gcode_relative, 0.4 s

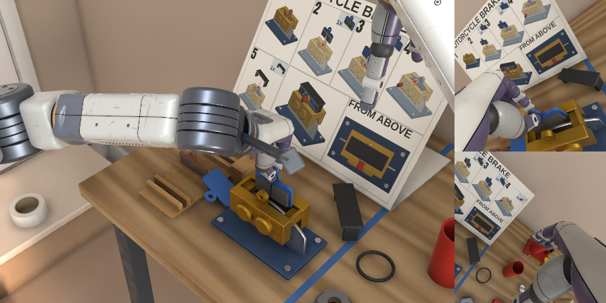R 622 -66 1229, 0 0 -100, 100 0 0, 96, tips 15 -12 123, 21 106 124, 4 106 125, -13 107 122, -28 104 102. L 614 92 997, 16 5 -99, -98 -11 -17, 0, tips 16 -42 123, 17 -50 124, 7 -45 62, -10 -43 56, -22 -41 51. Camera 131 -275 1554, 55 52 -65, 68 -74 -2

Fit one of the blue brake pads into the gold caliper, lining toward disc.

T2 G91 G1 X2.7 Y0.1 Z-1.3
